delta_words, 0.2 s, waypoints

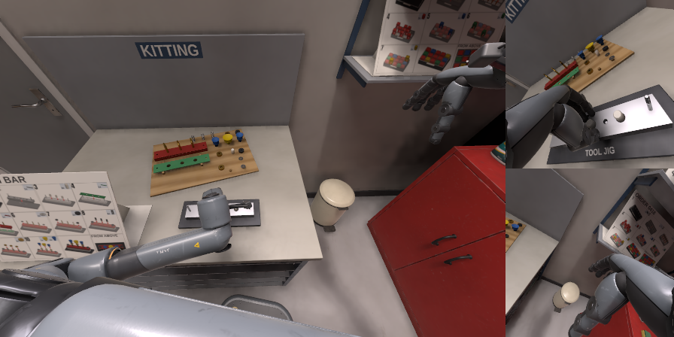R 372 234 336, 0 100 0, 18 0 98, 96, tips 17 -13 122, 29 106 123, 6 107 125, -18 107 121. L -117 601 315, 1 100 0, 37 0 -93, 23, tips 17 -29 122, 26 -69 124, 6 -69 124, -13 -41 65. Base. Head 10 50. Camera 1500, 0 77 64, 100 0 0

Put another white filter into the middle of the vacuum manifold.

R away 1 L left 1 up 7 away 1 tipaway 0 close 23t502480494i499509498m500508497r500500497
